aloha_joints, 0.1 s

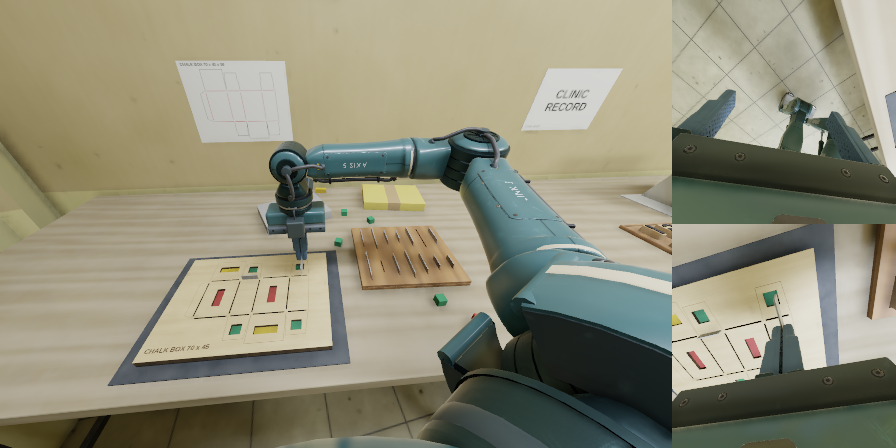R joints 102 46 -99 103 -82 88 87, 458 -198 86, 0 -1 -100, -50 -86 1, 1. L joints 77 80 -60 118 -84 106 -125, 360 369 127, 0 0 -100, 30 -95 0, 110. Torso joints 330. Base. Head -34 35. Camera 102 -50 426, 68 -46 -57, -56 -83 0
[1.351, 1.396, -1.055, 2.059, -1.466, 1.852, -2.173, 1.00, 1.786, 0.795, -1.726, 1.797, -1.425, 1.543, 1.514, 0.01, 0.330, 0.000, 0.000, 0.000, -0.598, 0.603]

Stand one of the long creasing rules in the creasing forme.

[1.353, 1.396, -1.053, 2.057, -1.464, 1.854, -2.174, 1.00, 1.778, 0.593, -1.721, 1.690, -1.400, 1.516, 1.598, 0.00, 0.329, 0.000, 0.000, 0.000, -0.598, 0.603]
